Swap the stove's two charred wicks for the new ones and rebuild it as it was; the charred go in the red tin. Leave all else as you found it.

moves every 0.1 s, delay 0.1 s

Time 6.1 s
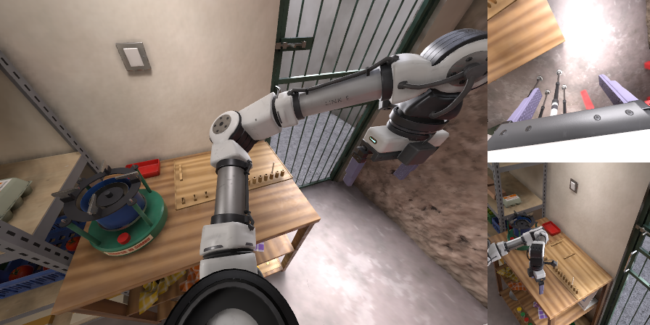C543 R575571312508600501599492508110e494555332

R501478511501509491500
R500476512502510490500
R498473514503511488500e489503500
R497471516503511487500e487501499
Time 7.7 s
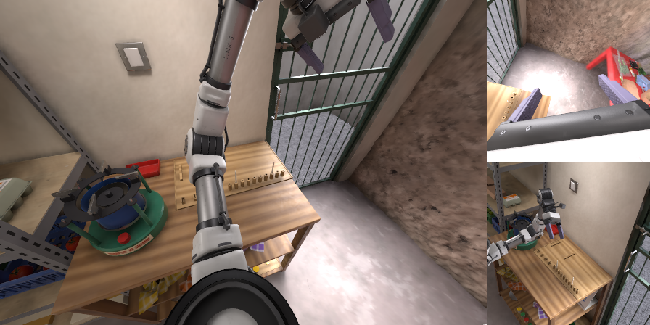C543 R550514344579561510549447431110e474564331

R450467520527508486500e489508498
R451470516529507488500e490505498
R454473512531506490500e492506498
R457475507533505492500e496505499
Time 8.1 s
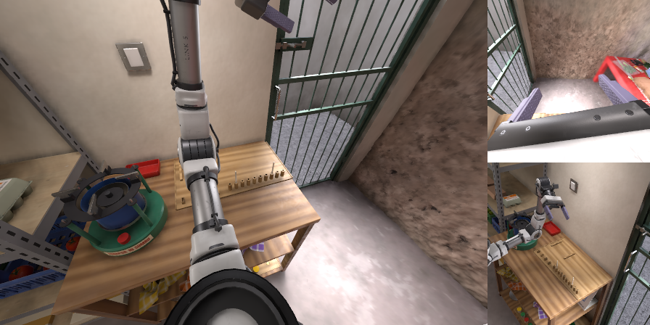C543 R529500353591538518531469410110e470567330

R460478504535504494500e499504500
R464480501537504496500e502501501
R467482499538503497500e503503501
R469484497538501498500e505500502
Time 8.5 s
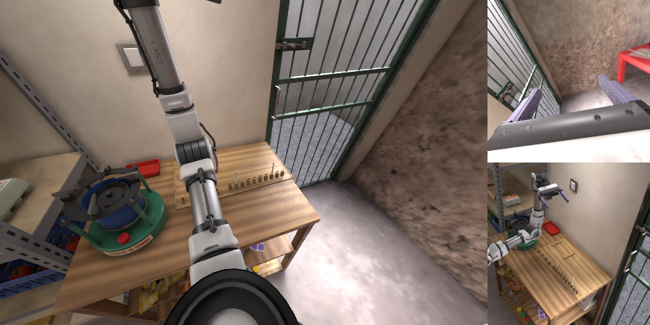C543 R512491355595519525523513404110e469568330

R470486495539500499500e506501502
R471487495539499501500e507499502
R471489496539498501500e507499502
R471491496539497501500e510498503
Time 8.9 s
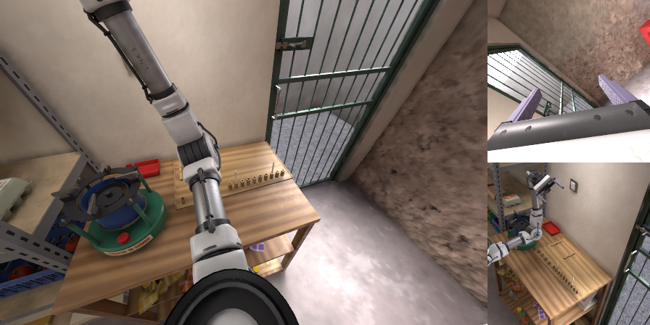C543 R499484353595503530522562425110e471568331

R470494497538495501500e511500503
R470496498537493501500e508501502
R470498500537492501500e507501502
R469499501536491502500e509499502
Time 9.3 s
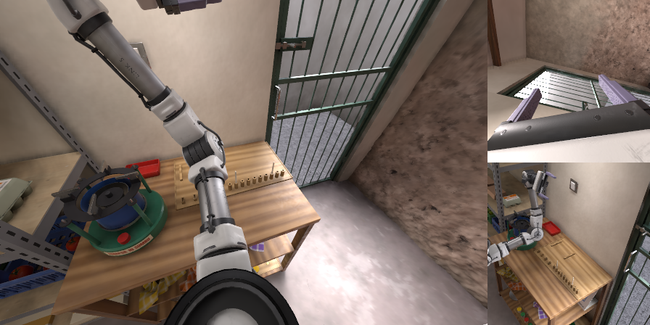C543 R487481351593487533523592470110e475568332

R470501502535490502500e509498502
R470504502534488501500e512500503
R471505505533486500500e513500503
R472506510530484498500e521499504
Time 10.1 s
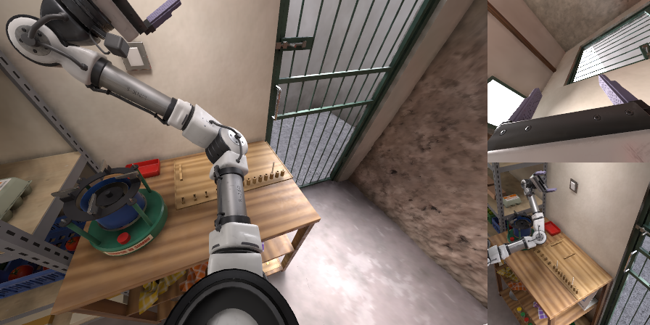C543 R465482359576452544522583552110e492565335

R513488520468508464500e554486493
R511492516469511464500e550487490
R508496512472512464500e545487488
R506499510475511465500e542487486
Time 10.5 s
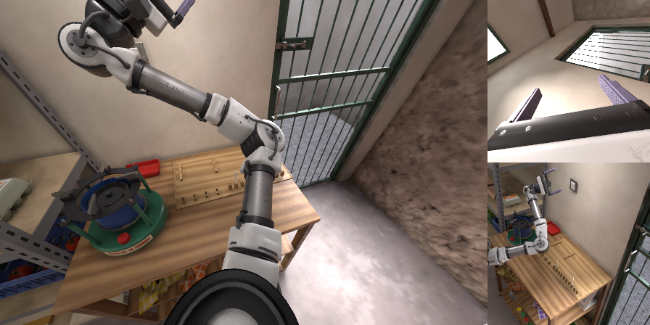C543 R469478368554442561565575513110e514560332

R504503508477511465500
R503507507478511464500
R501511507479511464500
R500515506480510465500
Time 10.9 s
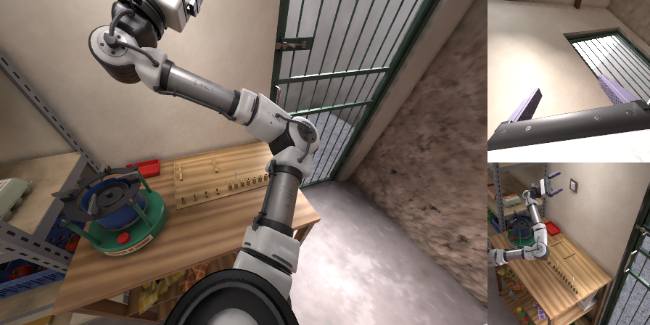C543 R471480371534442574593531481110e531555326

R499518504482509465500
R500521503483509466500
R500524503484508467500
R500526502485507467500e524492479
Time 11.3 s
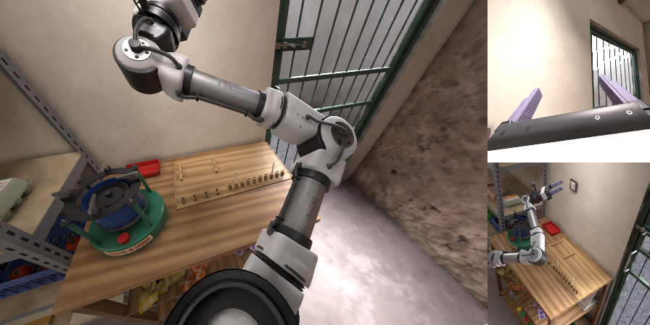C543 R471487373517450585591476467110e544550317

R501527501486506468500e522494480
R502528500487505470500e520494480
R502529500488504472500
R502529499489504474500
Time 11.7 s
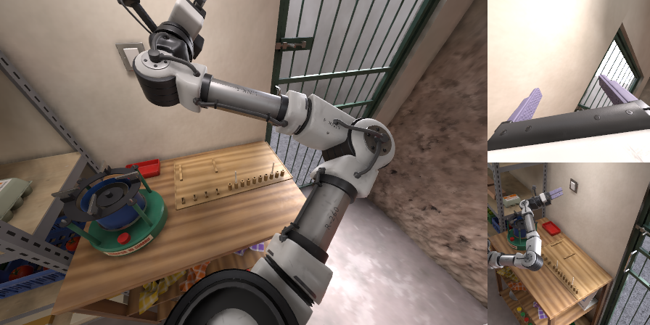C543 R471498373504463593566432469110e554547309

R502529498489503475500e514492481
R503528497490502476500e513494482
R504527497490501478500e512496483
R504526497491501481500
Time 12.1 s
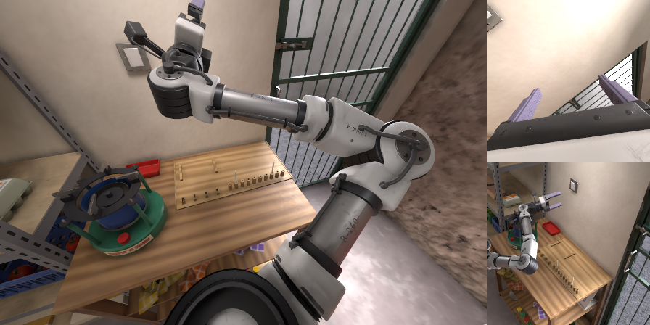C543 R472511373497477597535409479110e560544301

R504524496492501483500
R503522496493500484500
R503520496493500486500
R504518497494500488500
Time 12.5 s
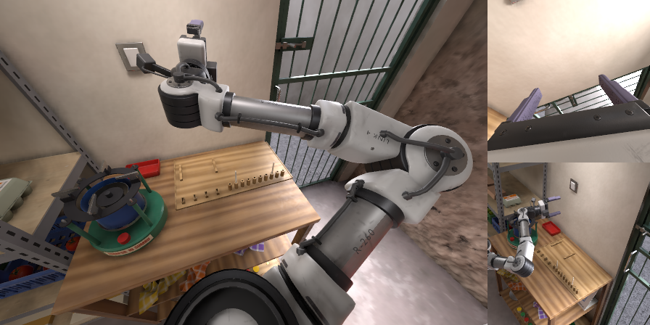C543 R473521371493489599510401490110e564541294

R503515497495500489500
R503513497496500491500
R502510497497500493500
R502508498498499495500
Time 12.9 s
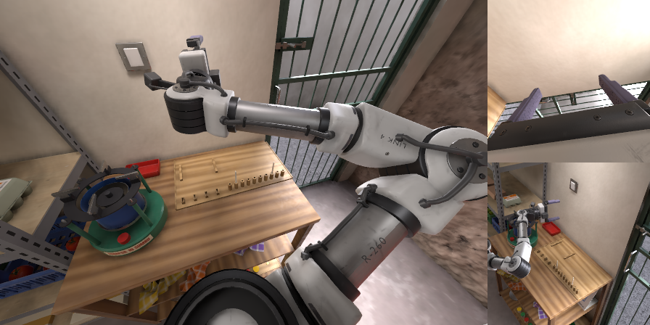C543 R475527370492498600494400497110e566539290

R501505499498499497500
R501503500
hold
hold
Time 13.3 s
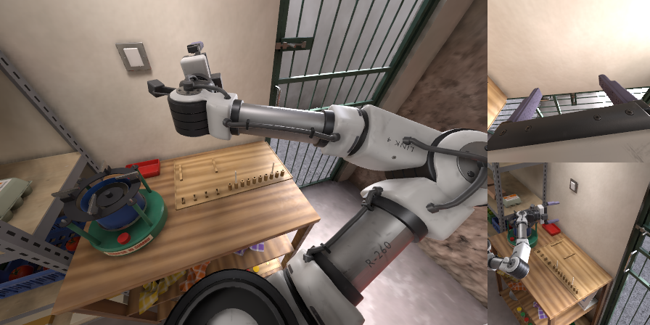C543 R475530369491501600489401500110e567539288

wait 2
R496503498497500499460e497503507
R491507496494500499460e494505514
R483513494489499498460e489505521
R478518492485499497460e483506528
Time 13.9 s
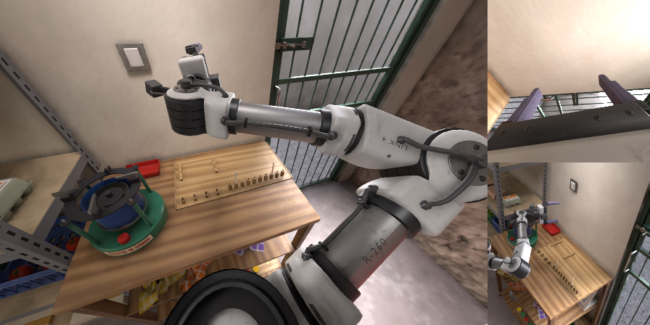C543 R473531368491505600488401504103e566540291

R475521490483498497460e478510534
R474522489482498497460e474513537
R473523489482498497462e472505531
R473523488481498496500
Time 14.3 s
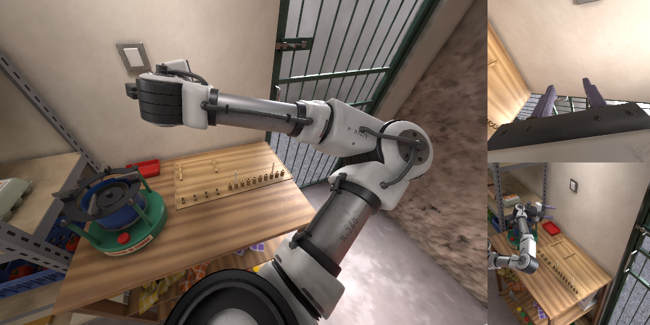C543 R464539364490528595483405526046e558544304

R473522488481498496500
R473521487481498497500
R473522488482498497500
R474522487482498497500
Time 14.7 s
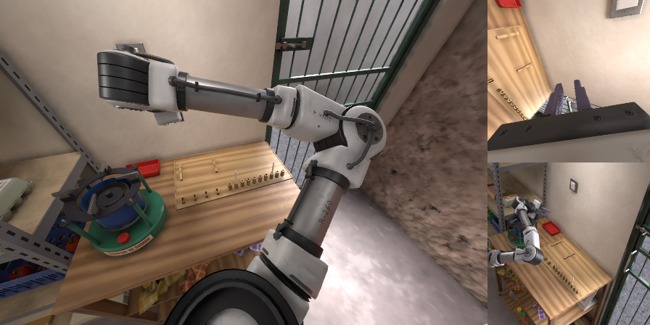C543 R453548359489553584477416550022e546542312

R474522487481499496500
R474521487481499496500e470496514
R473521486482498497500e470498513
R474520486482498497500e472501513
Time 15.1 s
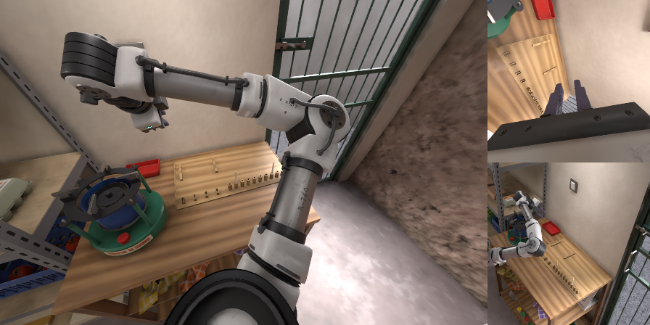C543 R442557353491574567472434569022e533540319

R474520486481498497500
R474521486481498497500
R474521486482498497500e470504510
R474520485482498497500e471501507
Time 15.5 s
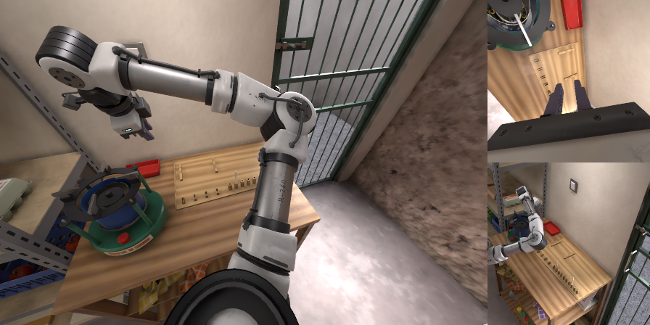C543 R431566347493589545467456583022e521542325

R474519485482498497500e470504508
R475518485482498497500
R476518486482498497500
R478516487484498497500
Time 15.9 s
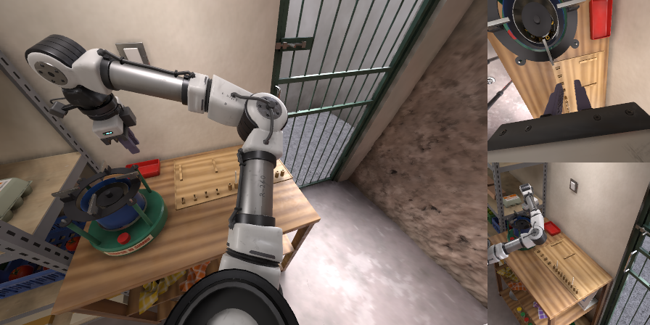C543 R420574341497598520463480591022e508544328

R483512490488499498500
R489508494492499498500
R495504497
R498502499499500500500
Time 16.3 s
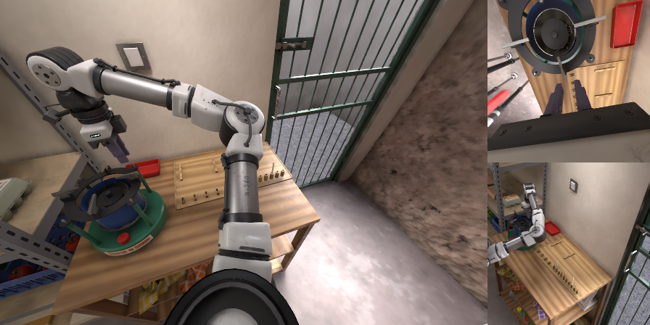C543 R413579337501600501460499592022e498549331

hold
hold
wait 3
R501500501
hold
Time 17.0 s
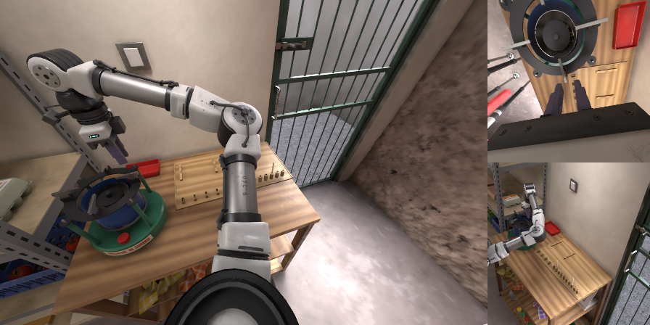C543 R412580337501600500460500592022e498549331

hold
hold
R500505498
R500512495e503503501
R500521493e505507502
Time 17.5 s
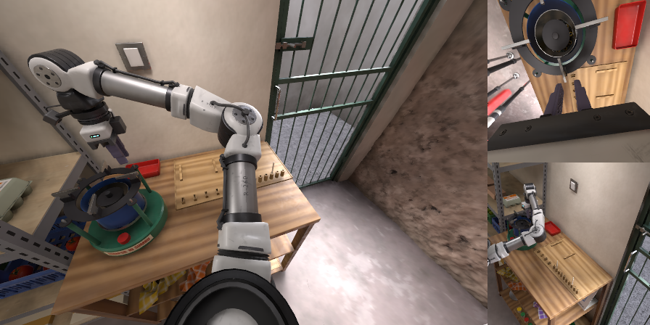C543 R413580337501600501460500592022e498549331

R500526492e507510503
R500526493499500501500
R500523496
R499519498
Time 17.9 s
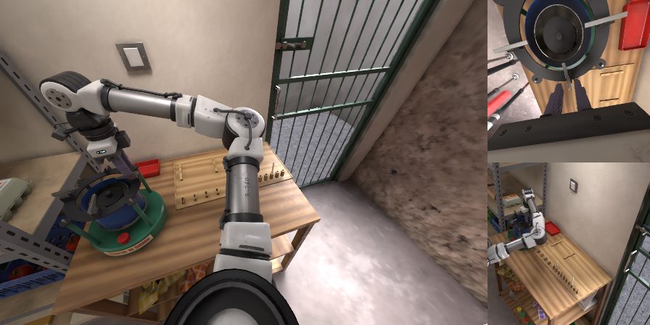C543 R413590334500600500460500592022e500553332

R500515499
R500508500
hold
hold
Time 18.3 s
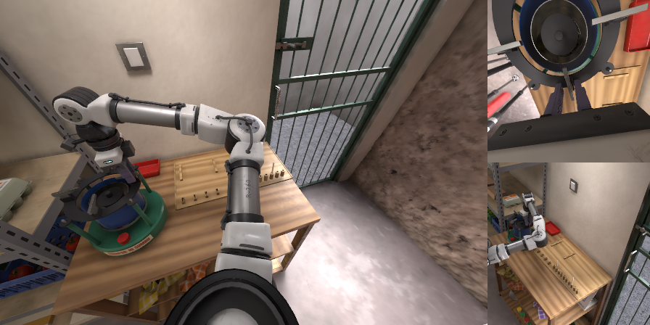C543 R413596333500600500460500592022e501557333

hold
R500500500500500500478
hold
hold
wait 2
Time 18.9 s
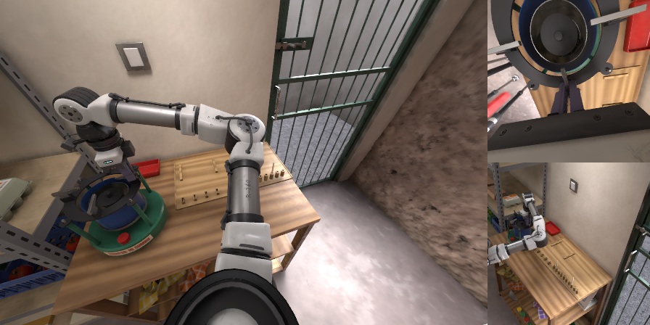C543 R412596333500600500460500592006e501557333

hold
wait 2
R500491500
R500481500
R501467500500498500500e497482495
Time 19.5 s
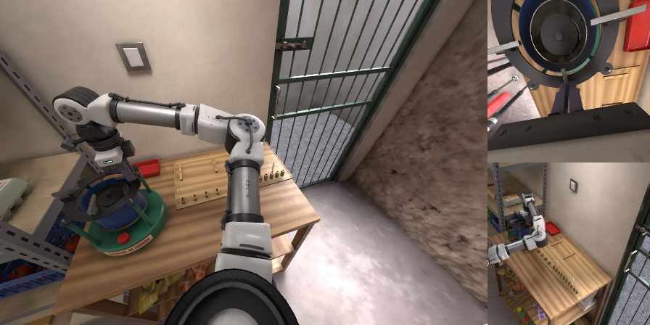C543 R413595333500600500460500592005e501556333

R503458501500495500500e498477493
R506462503500490500500e498483495
R508474505500485499500
R510491507500482499500
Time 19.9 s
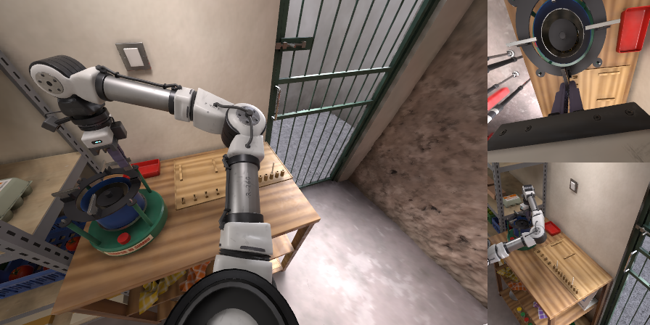C543 R414580334500600500454500589005e500549331

R510503507501481500500e511500499
R510513507500481500500e515498498
R511518507500481500500e514503500
R510522507500481500500e513512503
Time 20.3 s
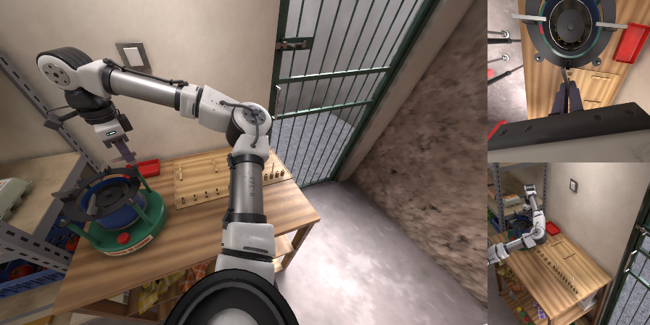C543 R418580337500600500432500573005e503549330

R510526507500481500500e514510502
R510527506500481500500e515505500
R511528506500481499500e515507500
R511529506500482499500
